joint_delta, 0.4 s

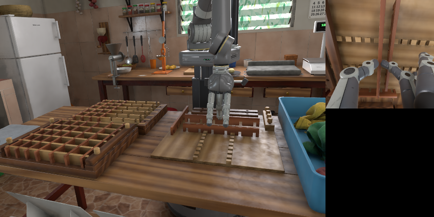R joints -45 40 -11 113 6 33 -1, 467 287 84, 1 0 -100, 96 26 1, 3, tips 0 -15 175, 30 108 171, 0 12 177, -30 106 171. Torso joints 830. Base. Camera 1355 626 418, -78 -55 -30, -56 82 -6

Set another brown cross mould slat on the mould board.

R520416456559498525530497t500521490i500499501m500468482r500492505 B500500500
